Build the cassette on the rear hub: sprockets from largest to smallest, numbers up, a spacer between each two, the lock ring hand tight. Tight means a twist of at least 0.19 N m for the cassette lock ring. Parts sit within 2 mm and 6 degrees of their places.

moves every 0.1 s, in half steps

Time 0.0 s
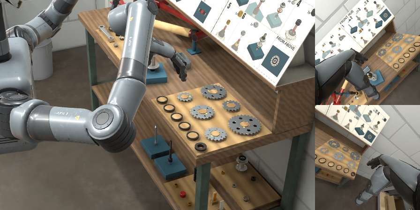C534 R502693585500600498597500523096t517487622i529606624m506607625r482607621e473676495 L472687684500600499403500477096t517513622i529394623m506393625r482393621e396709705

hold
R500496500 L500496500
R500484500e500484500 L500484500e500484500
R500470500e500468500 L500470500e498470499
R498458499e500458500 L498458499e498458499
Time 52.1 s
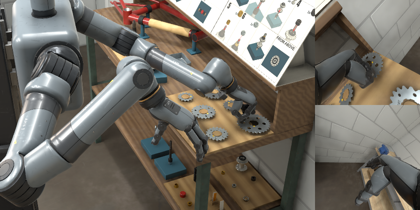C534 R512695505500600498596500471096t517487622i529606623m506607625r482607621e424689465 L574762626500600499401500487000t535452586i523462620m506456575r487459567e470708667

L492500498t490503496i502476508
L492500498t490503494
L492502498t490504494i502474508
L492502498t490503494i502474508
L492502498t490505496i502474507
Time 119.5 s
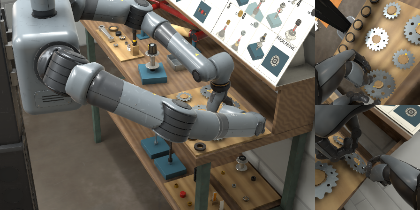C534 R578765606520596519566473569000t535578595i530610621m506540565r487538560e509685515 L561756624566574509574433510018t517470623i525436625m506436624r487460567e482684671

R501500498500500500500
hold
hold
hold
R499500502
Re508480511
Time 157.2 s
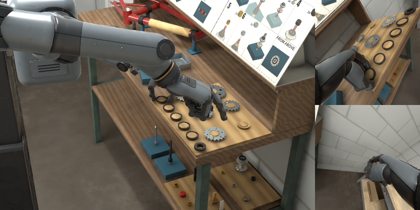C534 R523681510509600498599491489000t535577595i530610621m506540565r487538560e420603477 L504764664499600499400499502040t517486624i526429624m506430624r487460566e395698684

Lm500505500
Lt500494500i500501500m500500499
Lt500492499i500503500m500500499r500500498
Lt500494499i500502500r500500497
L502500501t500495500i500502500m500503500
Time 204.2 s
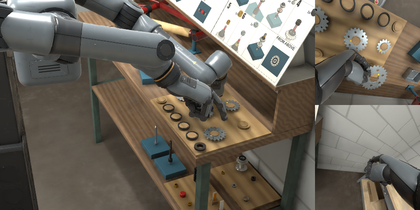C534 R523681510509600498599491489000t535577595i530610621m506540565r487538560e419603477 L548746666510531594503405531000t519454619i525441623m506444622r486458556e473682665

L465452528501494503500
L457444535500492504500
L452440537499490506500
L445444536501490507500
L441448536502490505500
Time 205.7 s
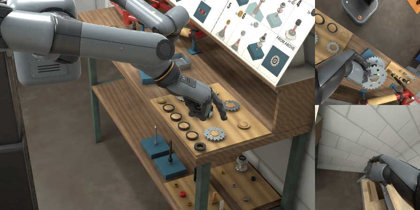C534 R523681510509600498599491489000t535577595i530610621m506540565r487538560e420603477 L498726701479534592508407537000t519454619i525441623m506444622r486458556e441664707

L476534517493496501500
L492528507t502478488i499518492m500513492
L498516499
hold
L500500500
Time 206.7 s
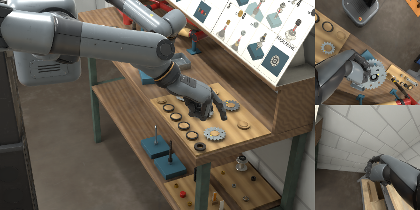C534 R523681510509600498599491489000t535577595i530610621m506540565r487538560e419603477 L496731703477536590508408539000t519454619i525442623m506445622r486458556e438665708

L498500499499496502500
L500502500
L500502500
L498502499
L498502499
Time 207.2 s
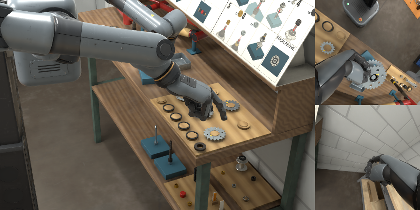C534 R523681510509600498599491489000t535577595i530610621m506540565r487538560e419603477 L496731703475537590508408540000t519454619i525442623m506445622r486458556e438665708

hold
hold
L501500498
L501502498
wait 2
L501500498
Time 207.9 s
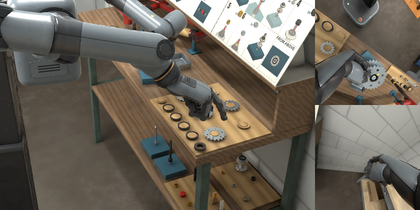C534 R523681510509600498599491489000t535577595i530610621m506540565r487538560e420603477 L496732702475537590508408539000t519454619i525442623m506445622r486458556e438665708

hold
L501500498
hold
L500502500
hold
hold
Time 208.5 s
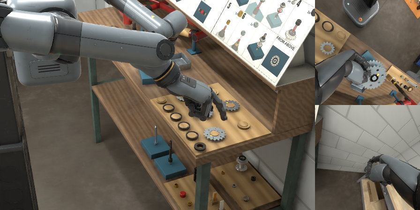C534 R523681510509600498599491489000t535577595i530610621m506540565r487538560e420603477 L496732702475537590508408539000t519454619i525442623m506445622r486458556e438666707

hold
L498502499
L500504500t502483492i499513495m500510495
L500500500493500497500t500494498i500505499m500503499
L500496500483500494500t500501500i500499500m500499500
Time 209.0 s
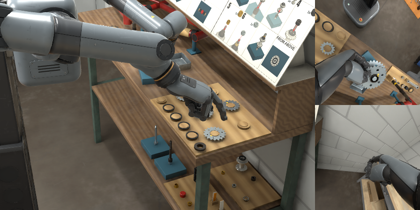C534 R523681510509600498599491489000t535577595i530610621m506540565r487538560e419603477 L496733702476539589507409541000t519455620i525441624m506444623r486458556e438665708

L499494502476500491500m500499500
L499496506473500487500t500499499i500501499m500501499
L498496510471498486500t500499499i500501499m500501499
L495494511471498486500t500502500i500498500m500498499
L497496512471498486500t499514502i501489500m500490500r500501503
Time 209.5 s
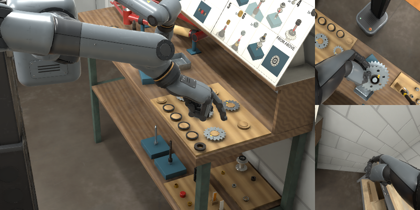C534 R523681510509600498599491489000t535577595i530610621m506540565r487538560e419603477 L496732703481562576498422563000t519456619i525439624m506441623r486458556e428659712

L497498512471498486500t498514503i501493501m500494501r500501505
L495498511471498486500t499515503i501491501m500490502r500501505
L496498509474498485500i500496501m500495501r500501506
L497500501482498487500t500510501i501494500m500493500r500501505
L499500493489500490500m500496500r500501504
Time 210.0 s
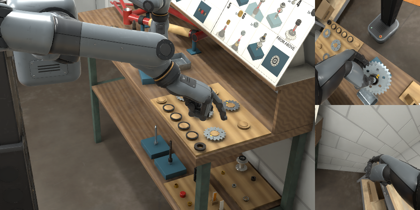C534 R523681510509600498599491489000t535577595i530610621m506540565r487538560e420603477 L495732705489580558488440579031t517475623i526427625m506429624r487460564e419651714

L502500487495500496500r500500502
L501500483498498499500
L503500479i500501500m500499500
L503498479
L502496481
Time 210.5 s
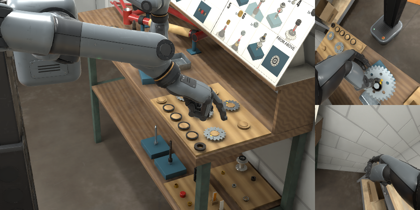C534 R523681510509600498599491489000t535577595i530610621m506540565r487538560e420603477 L496732701490582556486443581038t517480623i526426624m506425624r487460566e419652714

L502494486m500501500e506496501
L502496492m500501500
hold
hold
hold
L502496492496496500500t500501500m500499500
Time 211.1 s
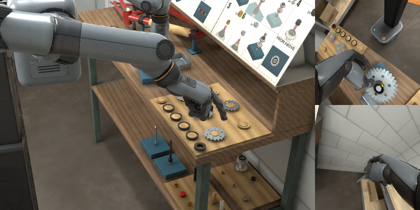C534 R523681510509600498599491489000t535577595i530610621m506540565r487538560e419604477 L496731699490582556486443581037t517480623i526426624m506426624r487460566e420651714

L505492485492490498500t500502500i500499500m500498500
L509490476490482498500
L511490468486478496500t500502500i500498500m500498500
L511492463485474495500
L509498462483472494500t500502500i500498500m500498500
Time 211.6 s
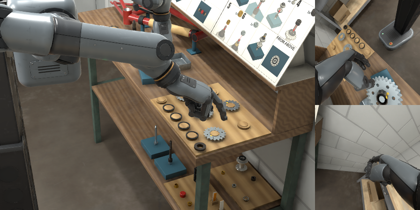C534 R523681510509600498599491489000t535577595i530610621m506540565r487538560e419604477 L498729691483588545471452583042t517482623i526424624m506424624r487460566e420652714

L508502464484470492500m500499500
L509504467486470493500t500502500i500498500m500499500
L510508469487470494500m500499500
L511512472488472492500t500502500i500498500m500498500
L510514474489472490500
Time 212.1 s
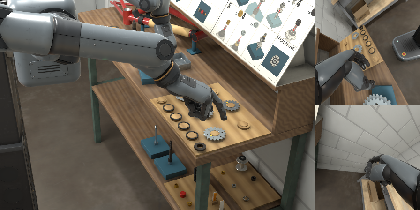C534 R523681510509600498599491489000t535577595i530610621m506540565r487538560e419604477 L500731681479594527445465576046t517484623i526422624m506422624r487460566e418654714

L510516474489470490500t500502500i500498500
L508518473489470490500m500499500
L508520473491472491500t500502500m500498500
L509524471494472490500i500499500
L510524469494470490500t500502500i500498500
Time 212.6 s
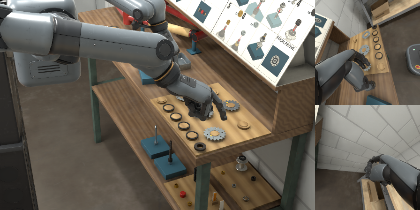C534 R523681510509600498599491489000t535577595i530610621m506540565r487538560e419604477 L503737673481597513424477560051t517487623i527420624m506419624r487460566e415659713

L509524467493470488500m500499500
L510522465493472488500t500502500i500498500m500498500
L511524463493472488500
L512528461495470487500t500502500i500498500m500498500
L512532461495470487500
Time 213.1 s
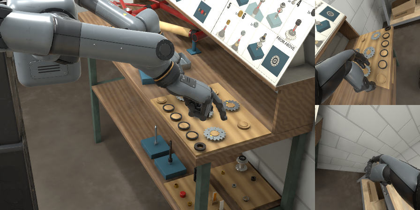C534 R523681510509600498599491489000t535577595i530610621m506540565r487538560e419604477 L506744663490599502408490537055t517489623i527417624m506417624r487460566e411671709

L512534461495472487500
L512540461499472488500
L510544460500470491500
L509544467500474496500
L508542473501478498500
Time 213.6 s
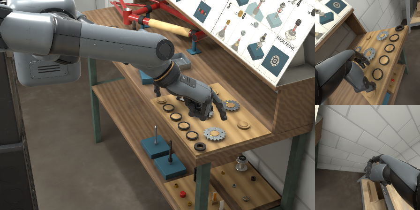C534 R523681510509600498599491489000t535577595i530610621m506540565r487538560e419604477 L509754653498600498401498512057t517490623i527416624m506416624r487460566e407692695

L507536481501484498500
L503528488500490500500
L500516496500494500500
hold
hold
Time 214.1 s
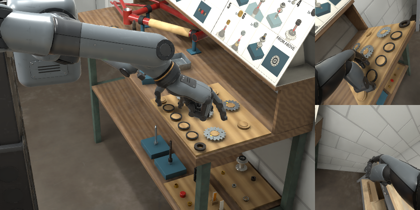C534 R523681510509600498599491489000t535577595i530610621m506540565r487538560e419604477 L510761650499600498400499502057t517490623i527416624m506416624r487460566e406698689

hold
L500502500
L500504500
L500508500
L500510500
L500510500
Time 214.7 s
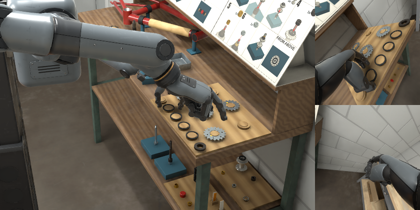C534 R523681510509600498599491489000t535577595i530610621m506540565r487538560e419604477 L510762650499600498400499502057t517490623i527416624m506416624r487460566e406698688

L499508502
L497508501
L498506499
hold
hold
Lt500496500i500503500m500503500
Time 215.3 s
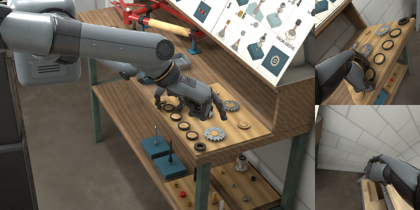C534 R523681510509600498599491489000t535577595i530610621m506540565r487538560e419604477 L510764650499600499400499502057t517490623i527416624m506417624r487460566e406699688

Lt500494500i499506500m500505500
hold
Lt500496500i500505500m500505500
Lt500496500i500505500m500505500
Lt500501500i500505500m500505500
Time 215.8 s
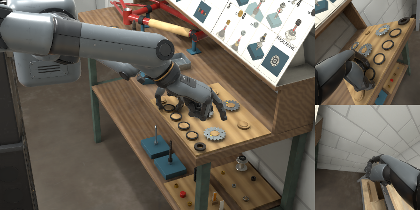C534 R523681510509600498599491489000t535577595i530610621m506540565r487538560e419604477 L510764650499600498400499502045t517484623i526423624m506422624r487460566e406699688

Li500504500m500505500
Li500504500m500505500
Li500504500m500505500
Li500504500m500505500
Li500504500m500505500
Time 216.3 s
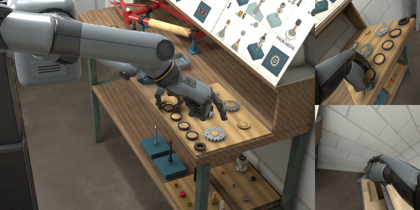C534 R523681510509600498599491489000t535577595i530610621m506540565r487538560e419604477 L510764650499600498400499502040t517486623i526429625m506430624r487460566e406699688

Lt500498500i500499500m500499500
Lt500493500i500501500m500500499r500500499
Lt501490500m500501499r500500497
L502500501t501492499i500503499m500503499
Li500505499m500505499r500500497
